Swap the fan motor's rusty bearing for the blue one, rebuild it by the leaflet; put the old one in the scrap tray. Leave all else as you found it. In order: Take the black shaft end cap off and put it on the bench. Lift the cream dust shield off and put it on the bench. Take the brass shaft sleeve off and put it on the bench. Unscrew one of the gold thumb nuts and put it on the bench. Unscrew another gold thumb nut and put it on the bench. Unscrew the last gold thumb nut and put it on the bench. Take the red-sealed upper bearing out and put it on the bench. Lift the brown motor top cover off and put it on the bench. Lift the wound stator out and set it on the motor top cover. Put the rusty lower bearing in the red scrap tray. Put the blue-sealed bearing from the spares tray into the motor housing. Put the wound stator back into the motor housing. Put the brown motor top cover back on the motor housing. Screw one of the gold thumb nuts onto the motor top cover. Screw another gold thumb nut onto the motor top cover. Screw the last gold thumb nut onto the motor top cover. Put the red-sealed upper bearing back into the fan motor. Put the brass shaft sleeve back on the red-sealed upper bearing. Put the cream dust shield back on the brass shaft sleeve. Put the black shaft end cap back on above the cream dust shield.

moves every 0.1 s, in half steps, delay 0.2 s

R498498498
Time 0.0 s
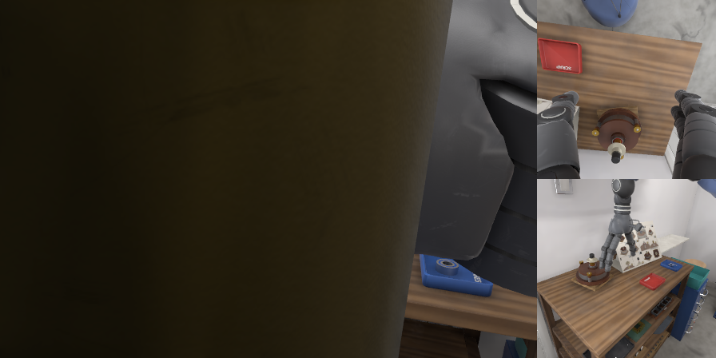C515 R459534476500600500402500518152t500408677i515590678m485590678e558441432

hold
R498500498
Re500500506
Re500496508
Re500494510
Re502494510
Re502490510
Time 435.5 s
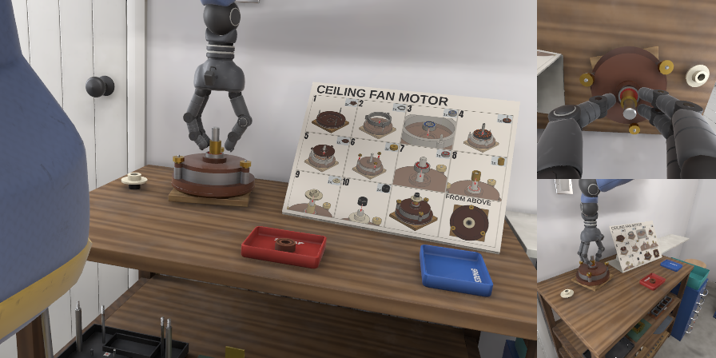C515 R474553528500600500403500524036t500470677i515528678m485529678e530421442

R466446502e470474501
R441470503e460492515
R423490504e452506524
R418512502e447516529
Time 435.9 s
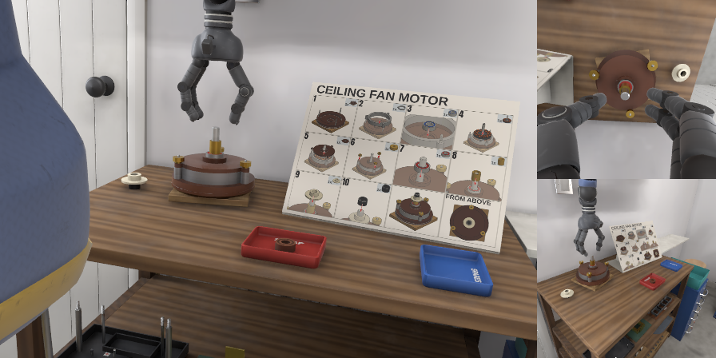C515 R469539528500600501403500524068t500454677i515545678m485545678e525414441

R424538501
R428556501
R428566501
R427570502
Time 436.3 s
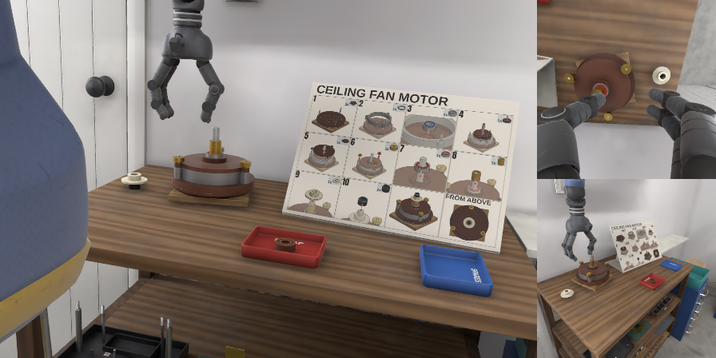C515 R453545529501600500403501524070t500453677i515545678m485546678e514420448

R425570503e446556535
R429564503e447550529
R440556501e456546524
R455540499e466538518
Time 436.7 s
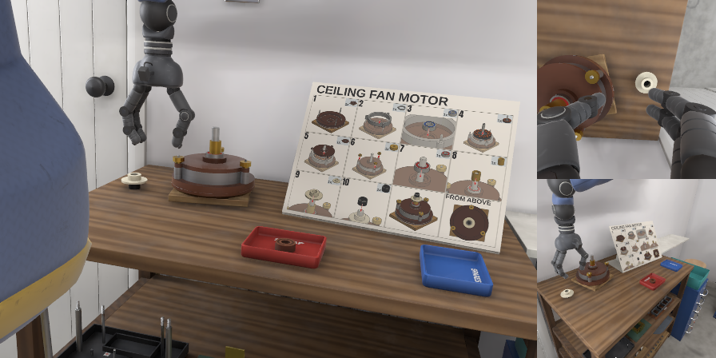C515 R437560530501600500403501524070t500453677i515545678m485546678e502431455

R472524500e478524511
R484510500e490516506
hold
hold
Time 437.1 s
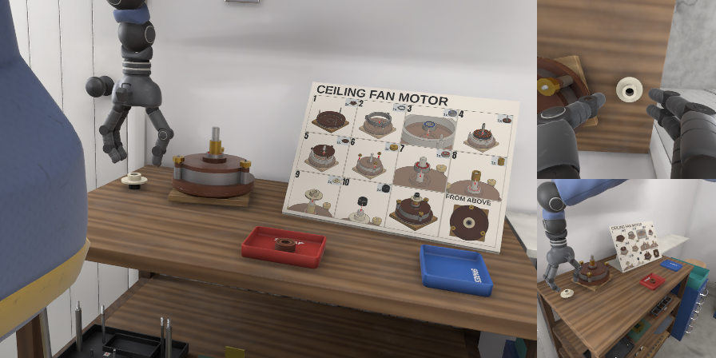C515 R429568530501600500403501524070t500453677i515545678m485546678e498435457

hold
hold
hold
hold
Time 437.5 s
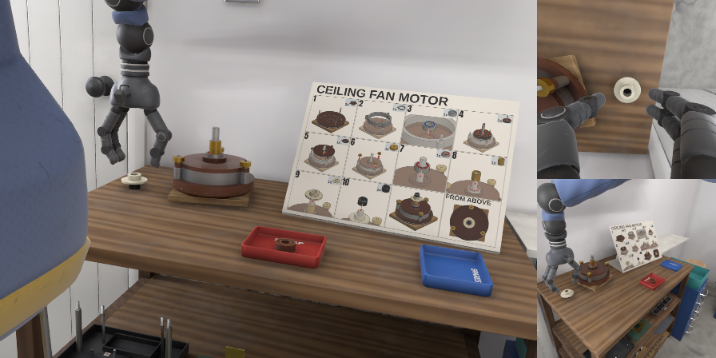C515 R428569530500600500403500524070t500453677i515545678m485546678e498436458

hold
R498522497
R497544495
R495548496
R497536499
R498524497
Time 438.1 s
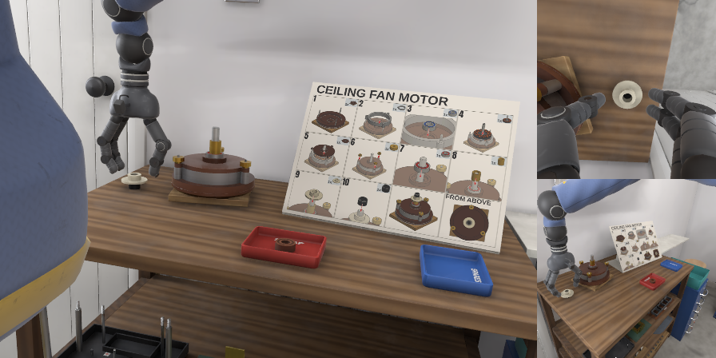C515 R428575530500600500403500524070t500453677i515545678m485546678e497440459

R498512497
hold
R499500498
Rt500504500i500496500m500496500
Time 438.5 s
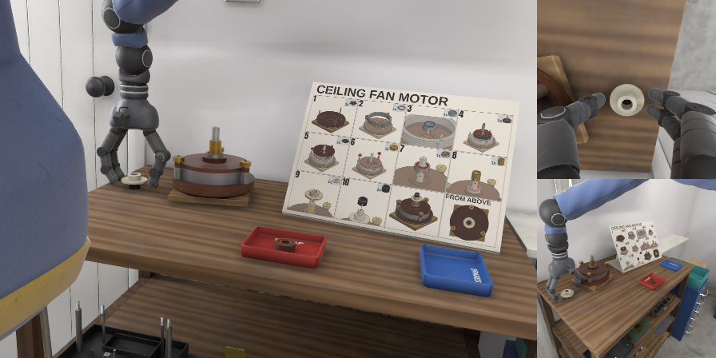C515 R428580529500600500403500524070t500453677i515545678m485546678e497444460

Rt500505500i500495500m500495500
Rt500505500
Rt500505500i500495500m500495500
Rt500505500i500495500m500495500
Rt500505500i500495500m500495500
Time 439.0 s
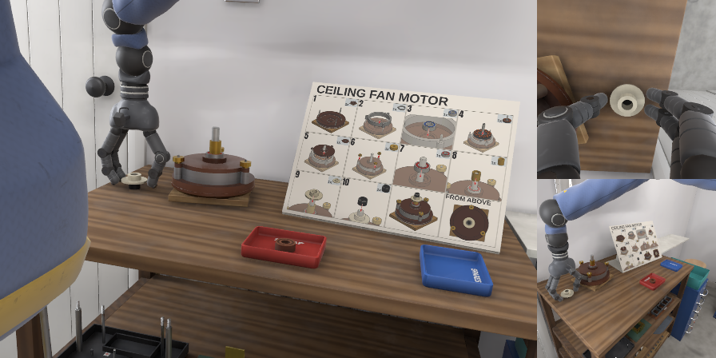C515 R428581529500600500403500524061t500458677i515541678m485541678e497444460

Rt500505500i500495500m500495500
Rt500505500i500495500m500495500
Rt500501500i500500501m500500501
Rt500505499i500497500m500497500
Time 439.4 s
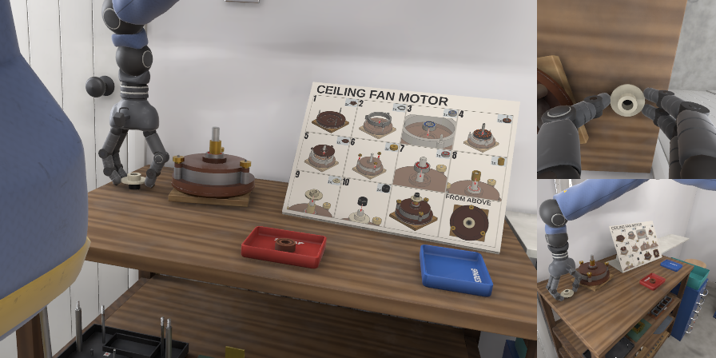C515 R428581529500600500403500524050t500463677i515536678m485536678e497444460

Rt500510497i500494498m500493498
R497500499t500513496i500491497m500490497
Ri500491498
Rt500512497i500490498m500490498
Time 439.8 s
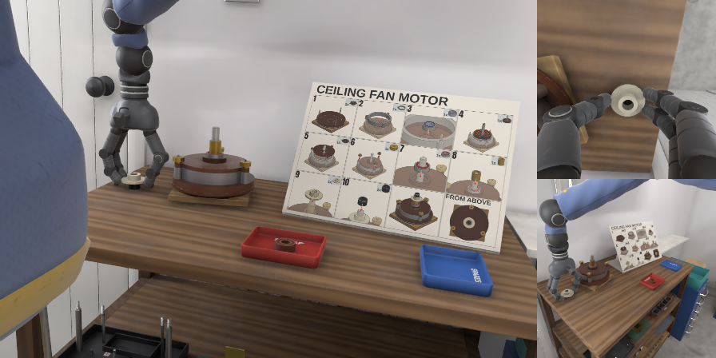C515 R428581529500600500403500524049t500465676i515535678m485536678e497444460

hold
hold
hold
hold
R501476497e502488496
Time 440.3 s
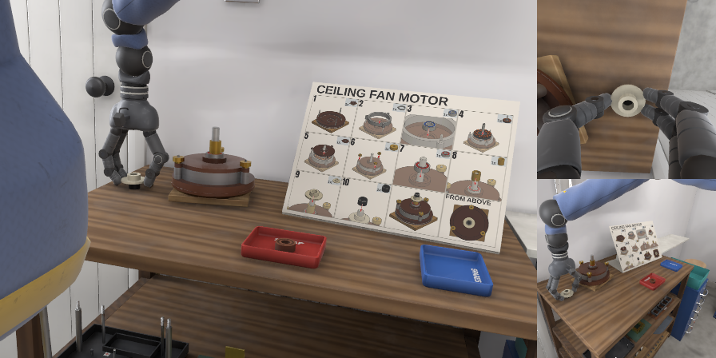C515 R428581530500600500403500524048t500465676i515535678m485536678e497445460

R508452498e507468491
R525426499e521454485
R540412497e536448478
R552408497e540442474
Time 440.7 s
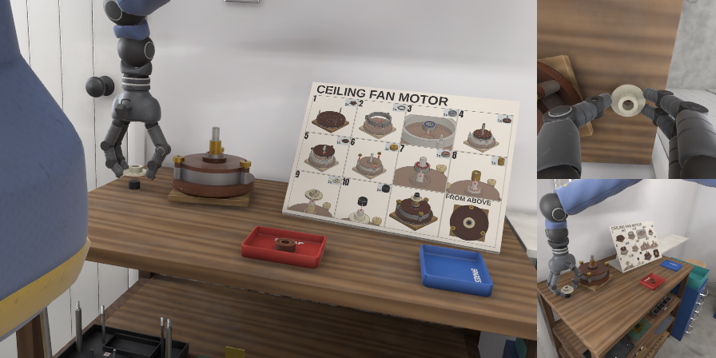C515 R431572529500600501403500524048t500465676i515535678m485536678e500437458

R556410497e539444472
R563412497e543448470
R565418496e543454470
R566426498e540458469
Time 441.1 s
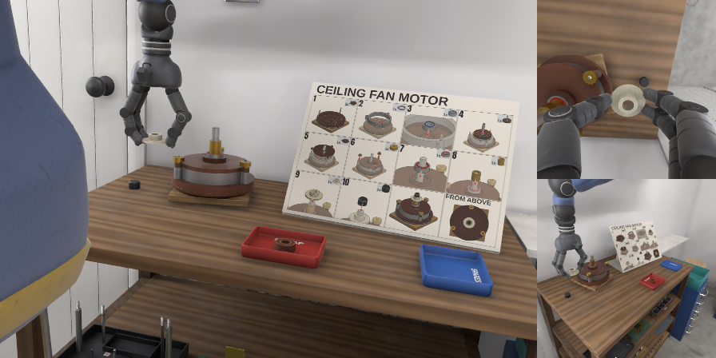C515 R442554529500600501403500524048t500465676i515535678m485536678e508427453

R569436498e538464470
R580460497e545478473
R587484494e549492478
R574508495e543510486
